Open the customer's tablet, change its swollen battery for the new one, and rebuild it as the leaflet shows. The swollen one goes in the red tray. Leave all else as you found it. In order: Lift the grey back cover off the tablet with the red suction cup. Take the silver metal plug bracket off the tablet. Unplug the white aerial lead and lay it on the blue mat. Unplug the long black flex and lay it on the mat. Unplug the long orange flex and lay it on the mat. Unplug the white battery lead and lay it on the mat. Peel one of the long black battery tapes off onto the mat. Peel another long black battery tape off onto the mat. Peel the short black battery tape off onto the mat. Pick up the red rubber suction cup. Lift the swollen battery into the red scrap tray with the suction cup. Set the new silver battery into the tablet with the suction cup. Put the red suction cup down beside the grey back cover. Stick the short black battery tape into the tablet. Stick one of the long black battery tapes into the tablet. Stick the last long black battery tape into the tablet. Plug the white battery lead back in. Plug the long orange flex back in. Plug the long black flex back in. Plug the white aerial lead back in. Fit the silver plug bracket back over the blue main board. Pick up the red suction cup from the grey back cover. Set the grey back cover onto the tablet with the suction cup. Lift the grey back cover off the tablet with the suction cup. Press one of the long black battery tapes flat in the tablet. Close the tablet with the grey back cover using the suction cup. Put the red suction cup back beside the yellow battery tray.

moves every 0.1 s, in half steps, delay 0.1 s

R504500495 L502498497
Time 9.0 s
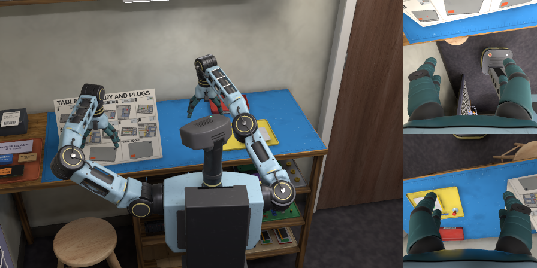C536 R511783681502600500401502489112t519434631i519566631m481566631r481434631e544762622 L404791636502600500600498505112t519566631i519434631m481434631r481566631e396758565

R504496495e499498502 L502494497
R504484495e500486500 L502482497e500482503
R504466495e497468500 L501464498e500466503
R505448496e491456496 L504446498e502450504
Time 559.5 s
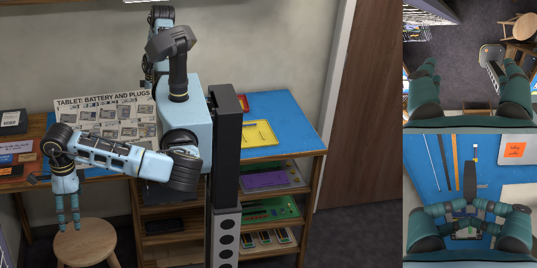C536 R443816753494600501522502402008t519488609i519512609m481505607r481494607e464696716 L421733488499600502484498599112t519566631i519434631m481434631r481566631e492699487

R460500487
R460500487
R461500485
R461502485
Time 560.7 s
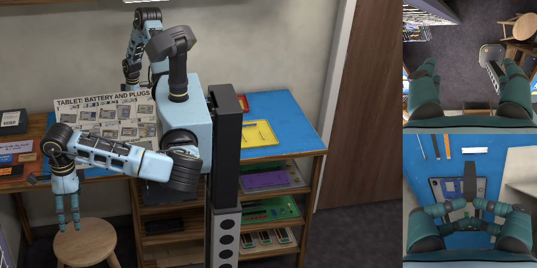C536 R422818746494600501522502403008t519488609i519512609m481505607r481494607e450697714 L421733488499600502484498599112t519566631i519434631m481434631r481566631e492699487

R459500484
R461500482
R462500484
R462500484
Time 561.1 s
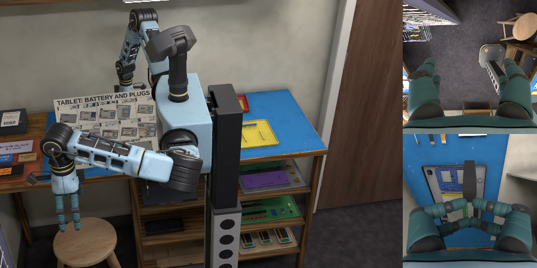C536 R414818743494600501522502403006t519489608i519511608m481505607r481494607e446698713 L421733488499600502484498599112t519566631i519434631m481434631r481566631e492699487

R461500485
R461500485
R460502487
R461502485
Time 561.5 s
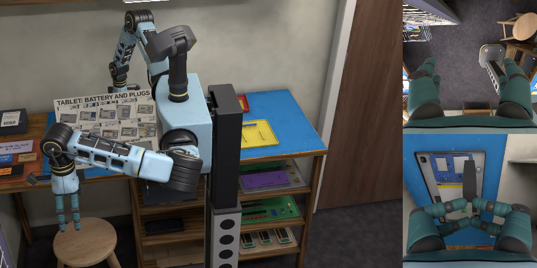C536 R408818741494600501522502403006t519489608i519511608m481505607r481494607e442699711 L421733488499600502484498599112t519566631i519434631m481434631r481566631e492700487

R461502485
R461502485
R459502484
R458504485
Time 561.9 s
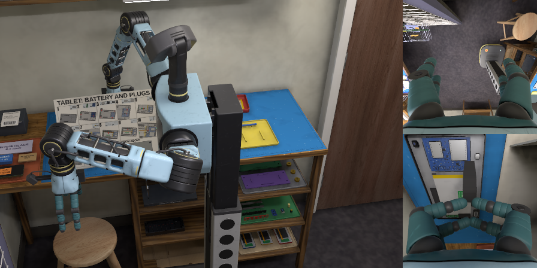C536 R402819738494600501522502403006t519489608i519511608m481505607r481494607e438700710 L421733488499600502484498599112t519566631i519434631m481434631r481566631e492700487

R461506485
R463508486
R464508488
R467508490
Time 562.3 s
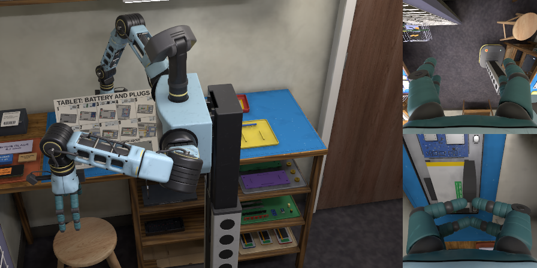C536 R395820736494600501522502402005t519489608i519510608m481505607r481494607e434703708 L421733488499600502484498599112t519566631i519434631m481434631r481566631e492700487

R472506491
R476504492
R485502493
hold
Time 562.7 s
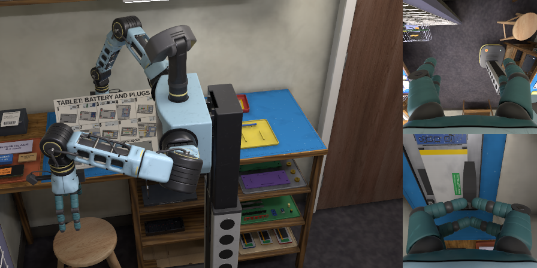C536 R390821735494600501522502402005t519489608i519510608m481505607r481494607e431705707 L421733488499600502484498599112t519566631i519434631m481434631r481566631e492700487

hold
hold
hold
hold
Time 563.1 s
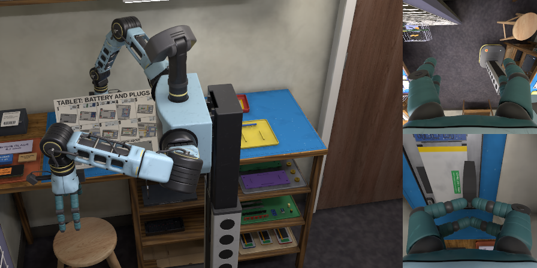C536 R390821735494600501522502402005t519489608i519510608m481505607r481494607e431705707 L421733488499600502484498599112t519566631i519434631m481434631r481566631e492700487

hold
R503500500498500499500
R506502499
R508504499
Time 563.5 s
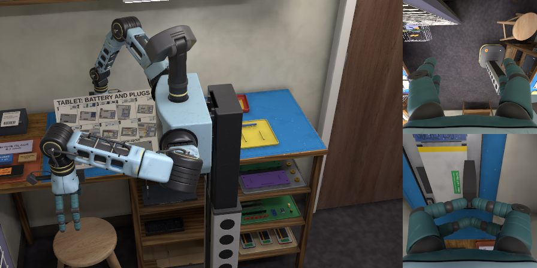C536 R390821735494600500522501402005t519489608i519510608m481505607r481494607e431705708 L421733488499600502484498599112t519566631i519434631m481434631r481566631e492700487

R508504499
R508506499500498500500
R506508499
R504510498
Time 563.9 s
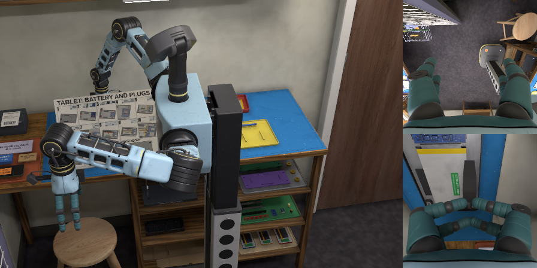C536 R391822735495600500523501403005t519489608i519510608m481505607r481494607e431705708 L421733488499600502484498599112t519566631i519434631m481434631r481566631e492700487

R501508498
R498508499
R497508498
R497508498
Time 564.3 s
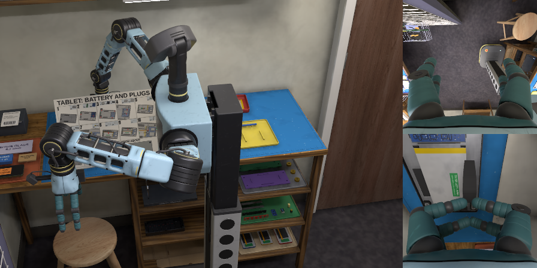C536 R391824734495600500523501403005t519489608i519510608m481505607r481494607e430707708 L421733488499600502484498599112t519566631i519434631m481434631r481566631e492700487

R497506498
R497506500
hold
hold
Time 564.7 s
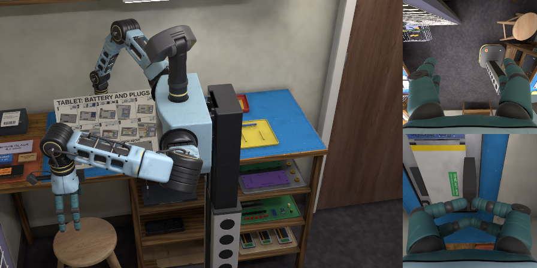C536 R390825734495600500523501403005t519489608i519510608m481505607r481494607e429708708 L421733488499600502484498599112t519566631i519434631m481434631r481566631e492700487

hold
R503500500
hold
hold
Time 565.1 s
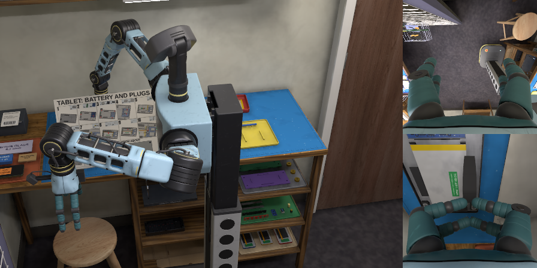C536 R390826734494600500523501403005t519489608i519510608m481505607r481494607e429708708 L421733488499600502484498599112t519566631i519434631m481434631r481566631e492700487

R498500499
R497500498
R494502498502502501500
R494502498
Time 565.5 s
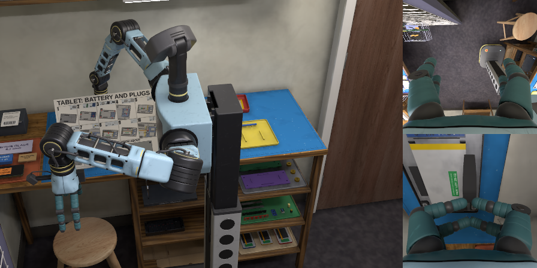C536 R389826734494600500523501403005t519489608i519510608m481505607r481494607e429708708 L421733488499600502484498599112t519566631i519434631m481434631r481566631e492700487

R494504498
R494504498
R494506498
R494506498
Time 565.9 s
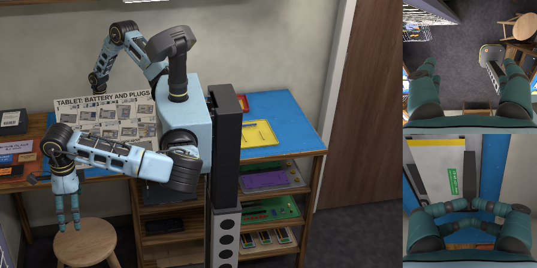C536 R388827734494600501522502403005t519489608i519510608m481505607r481494607e428709708 L421733488499600502484498599112t519566631i519434631m481434631r481566631e492700487

R494506498
R494506498
R496508499
R496508499
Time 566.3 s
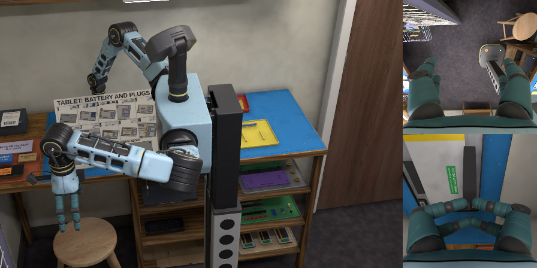C536 R387828734494600501522502402005t519489608i519510608m481505607r481494607e427711708 L421733488499600502484498599112t519566631i519434631m481434631r481566631e492700487

R496508499
R496506499
R498506499
R498504499
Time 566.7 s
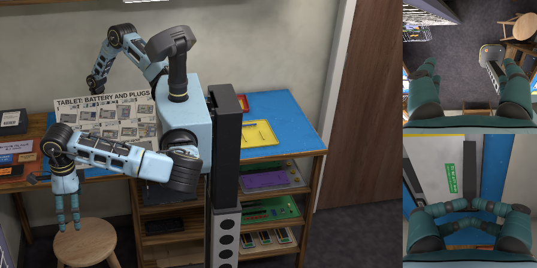C536 R386829733494600501522502403005t519489608i519510608m481505607r481494607e426712708 L421733488499600502484498599112t519566631i519434631m481434631r481566631e492700487

hold
hold
hold
hold
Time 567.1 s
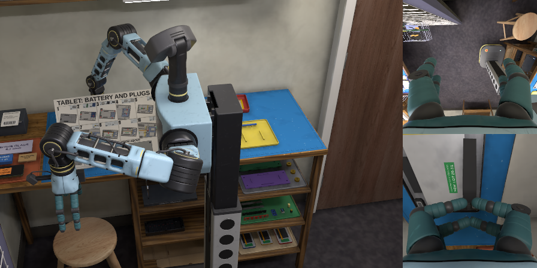C536 R385830733494600501522502403005t519489608i519510608m481505607r481494607e426713708 L421733488499600502484498599112t519566631i519434631m481434631r481566631e492700487

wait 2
R498498499
R496500499500498500500
R494500498
R493502500
R494502498500498500500
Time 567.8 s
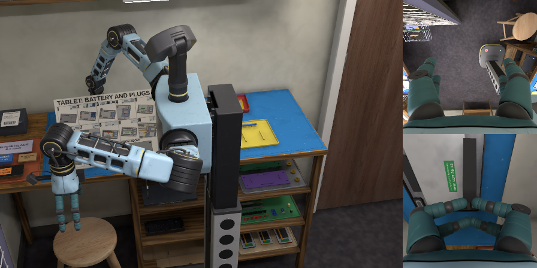C536 R384830733494600501523502403005t519489608i519510608m481505607r481494607e425713708 L421733488499600502484498599112t519566631i519434631m481434631r481566631e492700487

R494504498
R497506498
R496508499
R496508499
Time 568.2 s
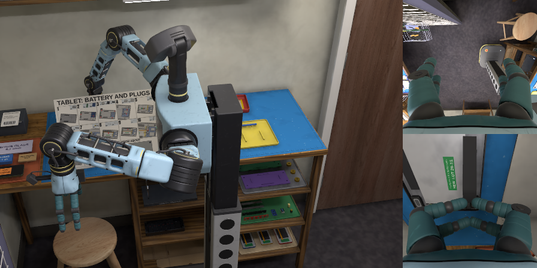C536 R383831733494600500524502403005t519489608i519510608m481505607r481494607e425715707 L421733488499600502484498599112t519566631i519434631m481434631r481566631e492700487

R496508499
R497508498
R497506498
R498508499
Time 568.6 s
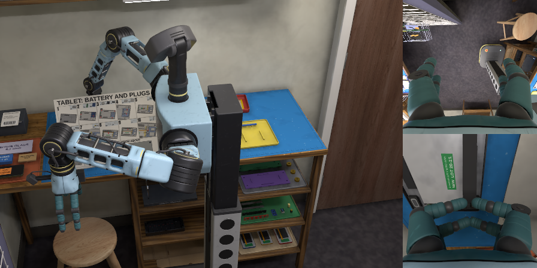C536 R382833733494600500524502403005t519489608i519510608m481505607r481494607e424716707 L421733488499600502484498599112t519566631i519434631m481434631r481566631e492700487

R498508499
R498508499
R497508498
R498508499
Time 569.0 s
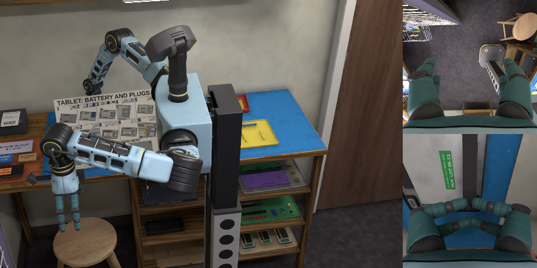C536 R381834733494600500524502403005t519489608i519510608m481505607r481494607e423718707 L421733488499600502484498599112t519566631i519434631m481434631r481566631e492700487

R497510500
R497508500
R498508499
R498508499
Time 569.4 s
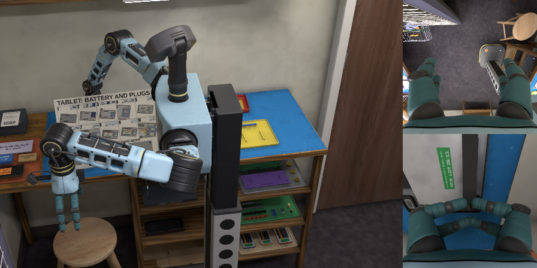C536 R381836733494600501524502403005t519489608i519510608m481505607r481494607e422719707 L421733488499600502484498599112t519566631i519434631m481434631r481566631e492700487

R498508499
R500506500
hold
hold
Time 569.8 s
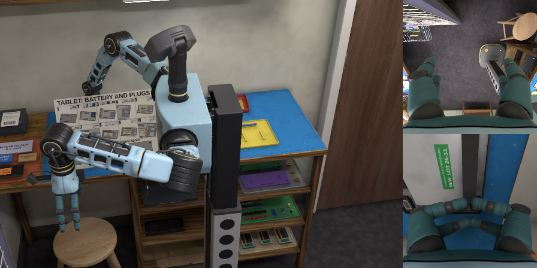C536 R380837732494600501524502403005t519489608i519510608m481505607r481494607e422721707 L421733488499600502484498599112t519566631i519434631m481434631r481566631e492700487

hold
hold
hold
hold
